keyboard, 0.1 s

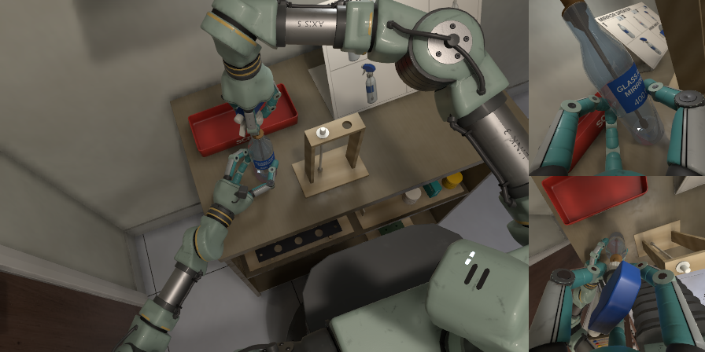R -83 626 415, 0 100 0, 87 0 -49, 27, tips 0 -25 146, 19 10 146, -16 10 145. L -102 796 419, 48 0 88, 88 0 -48, 40, tips 0 48 146, 5 -16 140, -9 -16 140. Base. Camera 883, -9 90 42, 99 10 0

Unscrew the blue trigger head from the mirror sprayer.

R> d7 r4 x15 L> x15 thumb 0 4 2 index 1 -6 3 middle -2 -6 4
